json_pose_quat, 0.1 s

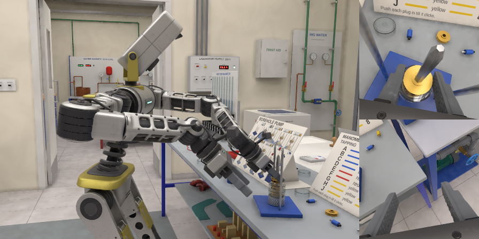R 453 -360 187, 72 1 -69, 1 -100 0, 65. L 593 -44 118, 70 16 -69, 23 -97 0, 41. Base. Camera 382 -1194 476, -12 98 -13, 99 13 1
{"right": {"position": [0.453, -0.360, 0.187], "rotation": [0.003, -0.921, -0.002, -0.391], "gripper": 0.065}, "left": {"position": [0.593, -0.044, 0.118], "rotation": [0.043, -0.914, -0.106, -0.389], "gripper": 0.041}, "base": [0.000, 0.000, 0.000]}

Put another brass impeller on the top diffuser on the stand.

{"left": {"position": [0.593, -0.044, 0.113], "gripper": 0.031}}
